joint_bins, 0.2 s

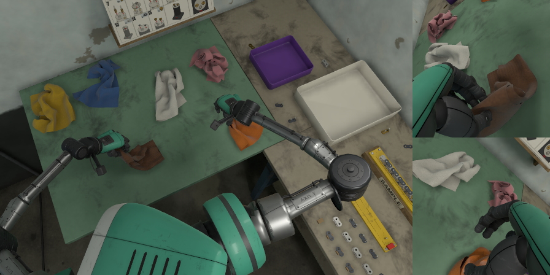R joints 39 103 -48 123 70 -42 36, 423 -391 994, 0 0 -100, 100 1 0, 46, tips 15 17 124, 24 77 125, 7 77 125, -10 41 66, -22 39 60. L joints 80 36 -90 94 91 -47 -21, 484 2 927, 1 0 -100, -28 96 0, 6, tips 16 -39 123, 21 -59 125, 4 -59 125, -13 -56 122, -28 -58 109. Torso joints 310. Base. Camera -27 -108 2042, 35 -16 -92, -43 -90 0

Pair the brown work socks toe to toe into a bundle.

128 128 128 128 128 128 128 121 128 128 128 128 128 128 128 128 128 128 128 128 128 128 128 139 103 121 114 119 106 143 0 127 127 128 128 128 128 129 129 128 128 129 128 128 129 128 128 128 128 128
